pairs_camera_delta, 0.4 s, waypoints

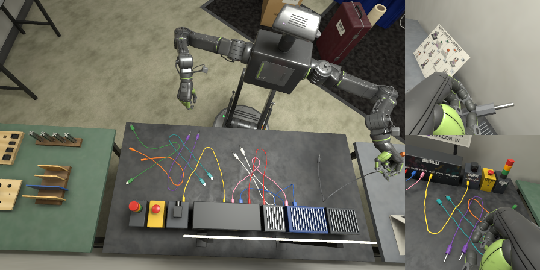R -45 -153 1185, 30 51 81, -35 85 -40, 4, tips 17 33 106, 18 61 108, 6 44 74, -10 40 66, -21 39 59. L 736 165 936, -33 93 14, -93 -34 9, 0, tips 16 -38 106, 19 -53 108, 7 -45 63, -10 -43 56, -22 -42 51. Base. Camera 1258, 6 -40 -92

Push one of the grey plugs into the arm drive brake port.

R: position x=+0 y=+0 z=+0 thumb thumb_x=+0 thumb_y=+0 thumb_z=+0 index index_x=+0 index_y=+0 index_z=+0 middle middle_x=+0 middle_y=+0 middle_z=+0 ring ring_x=+0 ring_y=+0 ring_z=+0 little little_x=+0 little_y=+0 little_z=+0 | L: position x=+36 y=+49 z=+45 rotation rx=+6.0 ry=+0.5 rz=-3.5 thumb thumb_x=+2 thumb_y=-7 thumb_z=-3 index index_x=+2 index_y=+7 index_z=-4 middle middle_x=+0 middle_y=+0 middle_z=-1 ring ring_x=+0 ring_y=-1 ring_z=+0 little little_x=+1 little_y=+1 little_z=+1 | base forward=+0 left=+0 turn_left=+0.0
